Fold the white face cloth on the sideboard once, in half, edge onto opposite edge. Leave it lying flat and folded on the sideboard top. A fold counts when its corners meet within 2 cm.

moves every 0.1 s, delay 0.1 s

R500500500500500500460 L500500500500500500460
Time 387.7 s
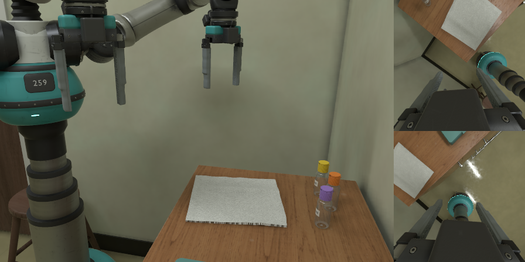C518 R456535389499600500415500448080e392489379 L518538461500600499414500448080e491483523

R507503508499496498460 L505503496500496500460
R517507520497489494460 L513508491500490500460
R527511531495485491465 L521513486500486500463
R532513538495484491500 L526516483500485499500
R534516541495483491500 L527518482499484499500
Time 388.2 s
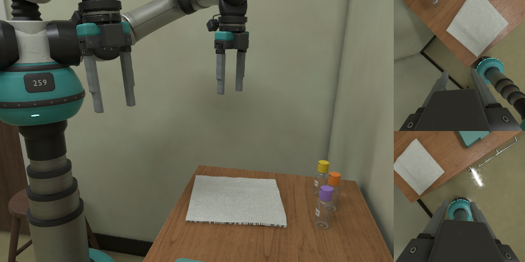C518 R464538399509600496424504435047e395490381 L524542456500600500423500436048e494482519

R535518541495483490500 L527520482499484499500
R534520541495484490500 L526522482499485499500
R534521541495484490500 L524524483500485499500
R533524540495484491500 L523526485500485499500
R532526538495484491500 L521528486499485499500
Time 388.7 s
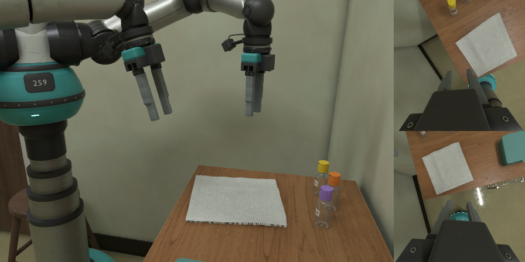C518 R483549421528596492449507414034e408495390 L538554446501600500445500417034e500482504

R530530536495484490500 L518530487499485499500
R528534534495483490500 L516531489499485499500
R524538530495483490500 L513533492499485499500
R521543526495484490500 L510535494499485499500
R516543518495484491500 L507534496500485499500
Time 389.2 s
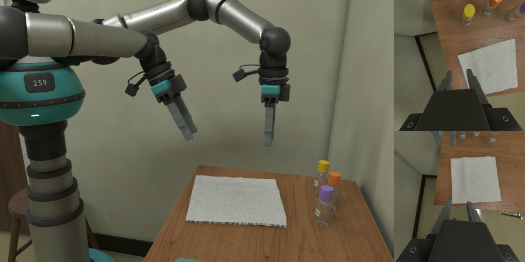C518 R497566438544589494476505403034e419505400 L546570440502600499468500405034e504488490

R510540510495484491500 L504529497500485499500
R504528504497488493500 L501519499500489499500
R501512501 L500508500499495499500
R500502499500499499500
L500500500500500500500
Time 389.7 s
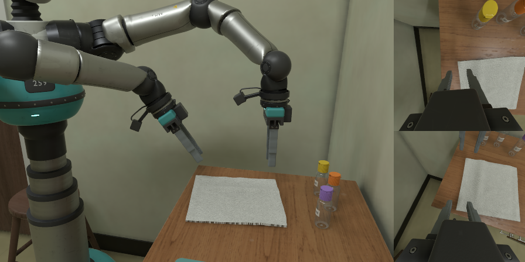C518 R502582443556583500499500400034e421514401 L548583439503600500489500401034e506492485

R500501499500500500500
hold
R500507499 L500506499
R500517497 L500516497
R501525497e499519501 L501523496
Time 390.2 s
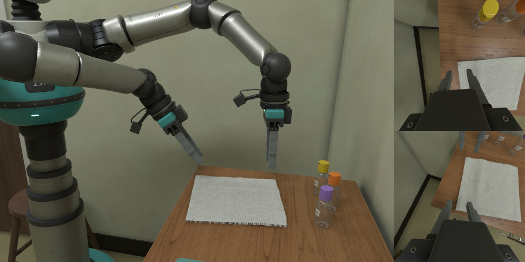C518 R502585443556583500499500400034e420515401 L548585438503600500489500401034e506493484

R501526498e499526502 L501524497
R500523499e498524502 L500520498e501509491
R500517498 L500516500e501507494
R500510499 L500510500e501504495
R500505500500501500500
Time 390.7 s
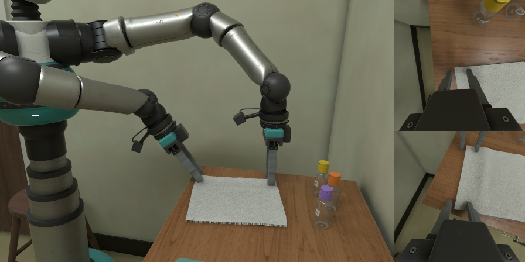C518 R503596442557582500500500400034e420525402 L548596437503600500489500401034e507499479

hold
hold
R500505500500500501466 L500502501500500500466
hold
R499504501
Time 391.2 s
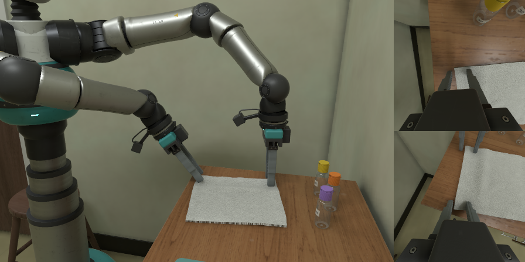C518 R503596442557582498499498400026e420526402 L548596437504600499489499401029e507499479

hold
hold
hold
hold
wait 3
R499493496501500502500 L500491496500500500500
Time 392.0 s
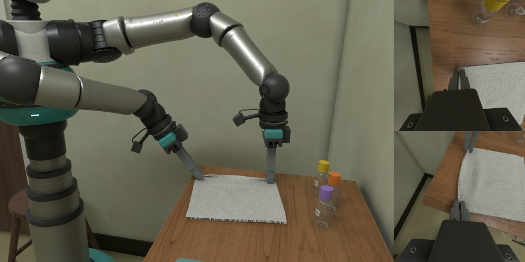C518 R503596442557582498499499400003e420526402 L548596437504600499489499401004e507499479

R498480489501501503500 L500479490499500499500
R498467480501502506500 L499467481495500496500
R497463475501502508500 L498461474492499494500
R498466469501502509500 L498463470491499493500
R497474466501503510500 L497472467491499493500
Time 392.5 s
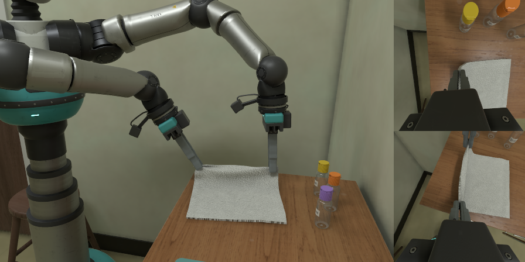C518 R502584434551586499497500400003e418516398 L547583430509599492489493401004e505491482

R497485464501503510500 L497483465490499493500
R497495467501502509500 L497492467490500494500
R498500479 L499497479494500496500
hold
R500500500500501500500 L500500500499500500500
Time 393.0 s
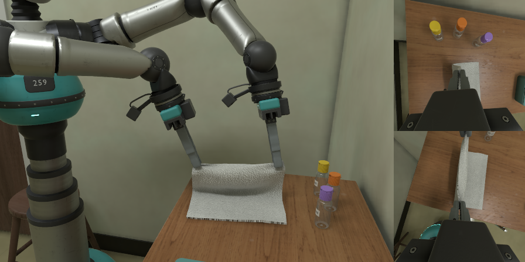C518 R500576418537593499494502400003e416512395 L546574414520595478489480403004e503485479

hold
hold
R499509488500501504500 L499507487496500497500
R498518476500502507500 L499516475492499494500
R498527473501502508500 L499525472491499494500
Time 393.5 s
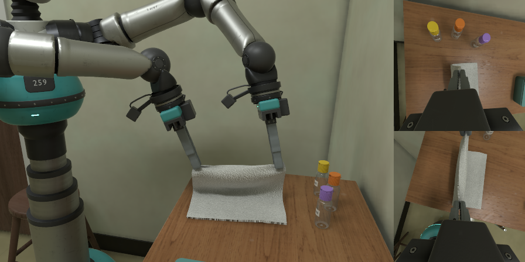C518 R500577416535594498492501400003e416512395 L546575412521594475489477403004e503486478

R498531476501502508500 L499528475492499494500
R499528482 L499526481495500496500
R499521487 L499520487
R499511493 L499510493499500500500
R499504498 L500503498
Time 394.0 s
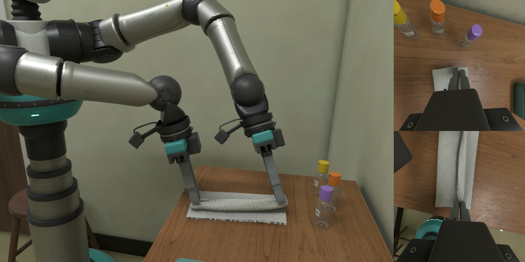C518 R500590405525597499490502401003e418521399 L545588400529590466487468406004e502491466

hold
hold
hold
hold
R500500500500501501523 L500500500500500500522
hold
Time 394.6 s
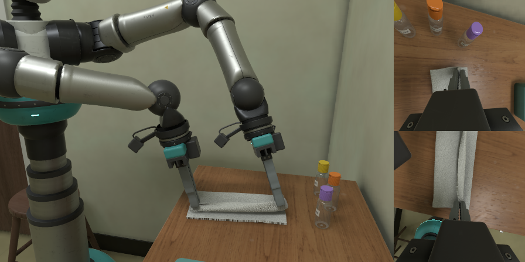C518 R499592404526597499490502401004e418522399 L544589399529589466488468406004e502492465

R500500500500500500500
L500500500
hold
hold
R500495500 L500495500
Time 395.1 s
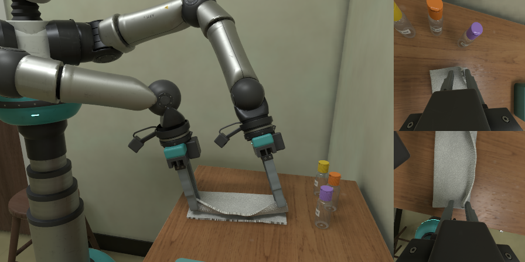C518 R499592404525597499489502401026e418522399 L545589399529589466488468406026e502492465

R500481500 L499481500
R499466500 L498467501
R497456501 L497456503
R496453500 L496452505
R496456500 L496456505
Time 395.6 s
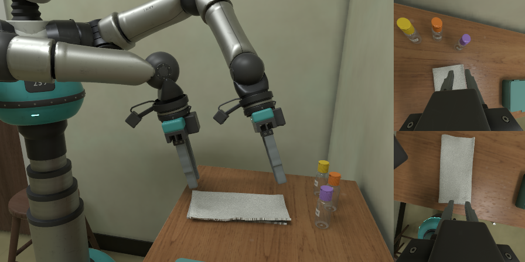C518 R499577404526597499489501401026e417514397 L544574400529589465487468406026e501485471

R497466501 L496467505
R498482500 L498483503
hold
hold
hold
